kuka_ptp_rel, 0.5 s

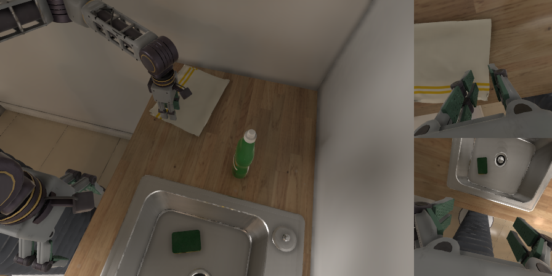R joints 100 19 -82 94 -80 100 -104, 507 33 1174, 0 0 -100, 0 -100 0, 112. L joints 50 74 -52 104 79 -91 30, 523 446 975, 0 1 -100, 7 -100 -1, 33. Torso joints 395. Camera 754 14 1625, -11 48 -87, 97 25 2

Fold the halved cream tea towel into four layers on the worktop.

R: GRIP(112.0)
L: PTP_REL {A1 0.47, A2 -0.89, A3 0.07, A4 -0.03, A5 -0.23, A6 -0.42, A7 -12.92}
L: GRIP(26.6)
